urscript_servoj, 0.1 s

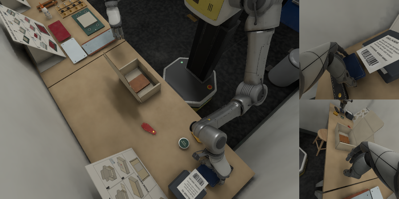R joints 21 78 -32 138 74 -53 1, 472 -269 944, 0 0 -100, 53 85 0, 31, tips 15 27 134, 25 74 136, 7 74 135, -11 74 131. L joints 18 38 -5 87 0 -95 97, 602 604 841, 21 2 -98, 3 -100 -1, 63, tips 10 4 134, 17 -105 136, 7 -48 72, -11 -44 64. Torso joints 740. Base. Camera 774 445 1654, -21 -34 -91, -78 62 -5
servoj([0.3655, 1.3681, -0.5537, 2.4095, 1.2934, -0.9198, 0.0206]) # right
rq_move(180) # right
set_thumb([0.015, 0.027, 0.134]) # right
set_index([0.025, 0.074, 0.136]) # right
set_middle([0.007, 0.074, 0.135]) # right
set_ring([-0.011, 0.074, 0.131]) # right
servoj([0.3152, 0.6648, -0.0878, 1.5237, 0.0038, -1.6656, 1.6957]) # left
rq_move(99) # left
set_thumb([0.010, 0.004, 0.134]) # left
set_index([0.017, -0.105, 0.136]) # left
set_middle([0.007, -0.048, 0.072]) # left
set_ring([-0.011, -0.044, 0.064]) # left
set_torso([0.740])
set_base([0.000, 0.000, 0.0000])

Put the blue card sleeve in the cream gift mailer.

rq_move(179) # right
set_thumb([0.014, 0.027, 0.134]) # right
set_index([0.025, 0.074, 0.135]) # right
servoj([0.3168, 0.6649, -0.0884, 1.5211, 0.0040, -1.6652, 1.6952]) # left
rq_move(135) # left
set_thumb([0.010, -0.021, 0.135]) # left
set_index([0.017, -0.081, 0.137]) # left
set_middle([0.007, -0.047, 0.069]) # left
set_ring([-0.011, -0.045, 0.061]) # left
set_base([0.000, 0.000, 0.0002])
